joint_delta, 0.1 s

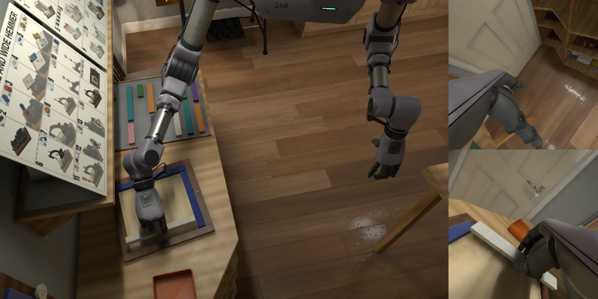R joints 8 22 71 68 -39 -65, 540 -363 862, 33 8 -94, 81 49 32, 21, tips 15 27 124, 22 64 125, 5 63 125, -12 41 60, -27 38 55. L joints -32 9 126 6 -80 6, 224 299 915, -38 0 -92, -92 -1 38, 96, tips 15 12 123, 26 -105 124, 5 -106 125, -16 -106 122, -40 -102 103. Torso joints 705. Base. Camera 909 -80 1881, -56 -10 -82, -15 99 -3

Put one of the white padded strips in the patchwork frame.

R500498500492502501485t500505499i500498499m500498499r500500500l500500500 B500500500
